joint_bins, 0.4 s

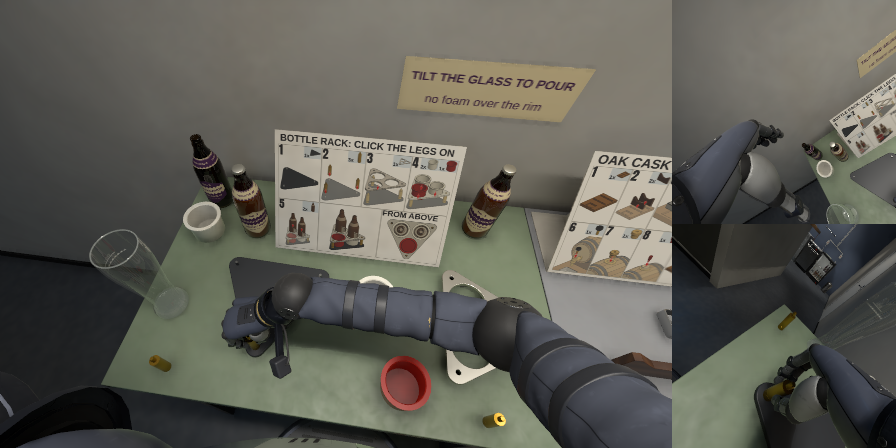R joints 43 -1 -92 82 53 -46 -18, 291 214 914, 2 3 -100, -18 98 3, 11, tips 15 31 124, 24 57 125, 6 57 124, -10 43 56, -22 42 52. L joints 111 65 -51 102 88 -115 34, 426 360 1522, 0 0 -100, -100 0 0, 96, tips 15 12 123, 21 -106 124, 4 -106 125, -13 -107 122, -28 -104 102. Torso joints 898. Base. Head 9 54. Camera 121 10 1599, 58 9 -81, 15 -99 0

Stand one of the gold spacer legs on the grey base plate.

130 130 130 137 126 122 133 0 128 127 129 128 129 129 128 129 129 128 128 128 128 128 127 129 127 128 129 129 127 130 255 128 128 128 128 128 128 128 128 128 128 128 128 128 128 128 128 128 128 128 128 128
